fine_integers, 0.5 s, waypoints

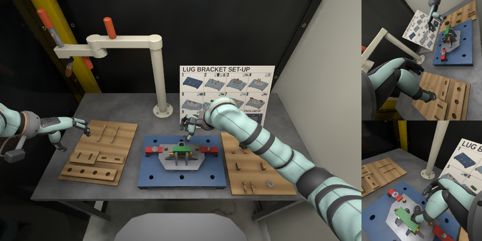R 422 -4 181, -29 46 -84, 95 22 -21, 20, tips 13 17 91, 14 62 91, 5 37 62. L 347 317 262, -1 -1 -100, -77 64 0, 60, tips 13 -3 104, 20 -75 105, 5 -76 105. Base. Head 0 50. Camera 83 2 690, 62 0 -78, 0 -100 0
42222,-430,18084,-16663,-19676,-2307,2017,1333,1667,9058,1368,6236,9144,533,3652,6200,34710,31736,26170,13257,-28375,72,5956,1252,-334,10448,1969,-7549,10546,532,-7551,10542,0,0,0,16,8714

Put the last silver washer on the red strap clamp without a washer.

37092,-22766,16134,-16664,-21324,-3142,2053,1323,1677,9059,1366,6240,9140,535,3649,6184,34661,31675,26241,13268,-28379,63,5975,1253,-303,10446,1965,-7570,10544,540,-7501,10542,-9,2,0,13,8715
